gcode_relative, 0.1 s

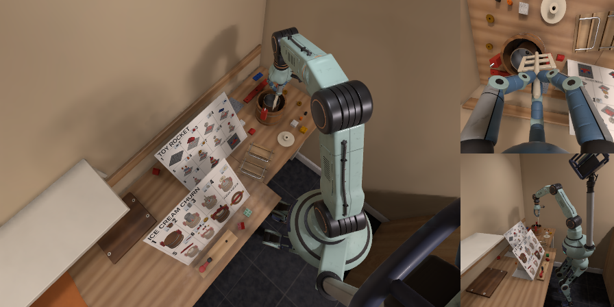R 289 -451 1078, -5 -4 -100, 65 76 -6, 5, tips 0 -11 146, 9 4 146, -9 5 146. Base. Camera 246 181 1861, 16 -34 -93, -94 -34 -4

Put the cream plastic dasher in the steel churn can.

G91 G1 X6.2 Y-18.3 Z-2.0 A0.7 B-0.6 C-0.3 S0.0
